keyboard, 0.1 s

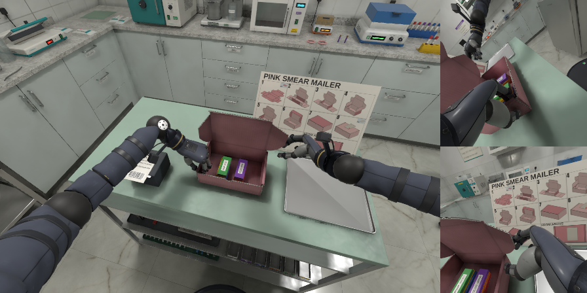R 214 512 436, -70 65 31, 40 0 91, 37, tips 15 22 124, 24 75 126, 7 73 125, -10 40 66, -21 39 60. L -72 604 412, 11 99 0, -97 11 22, 4, tips 15 -36 124, 23 -55 125, 6 -55 125, -10 -42 55, -22 -42 51. Base. Head 0 49. Camera 1517, 0 75 66, 100 0 0

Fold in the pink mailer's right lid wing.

R> a6 f1 s7 e2 x1 index 0 -1 -1 L> x4
